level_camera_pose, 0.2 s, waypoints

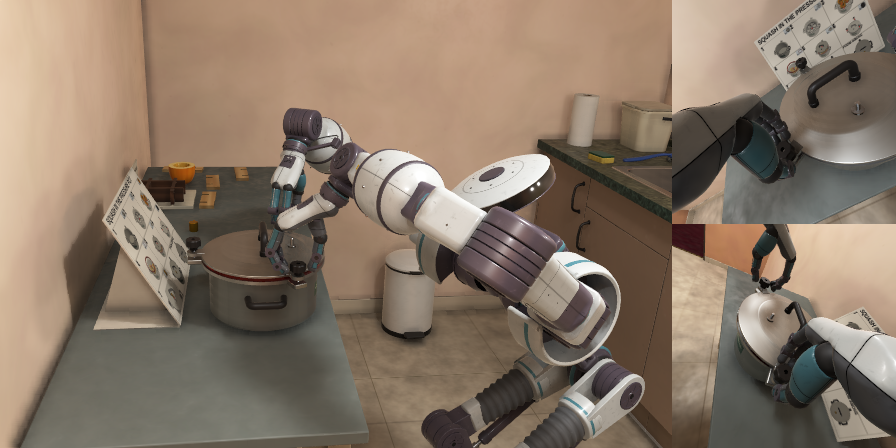R -102 584 1631, -1 100 1, -40 1 -92, 40, tips 21 28 153, 34 88 154, 9 88 154. L -62 583 1336, 1 100 1, 99 -1 11, 40, tips 21 -28 153, 34 -88 155, 9 -88 155. Base. Camera 762, 1 34 94, 100 -4 0
R474646658499600501460501408040t500500500i500500500m500500500 L485646584501600501599499511040t500500500i500500500m500500500 B500500500

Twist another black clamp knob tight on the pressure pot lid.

R474646658500600500499500400040m500499500 L484646584500600501587500550037t500498500i500503500m500501500
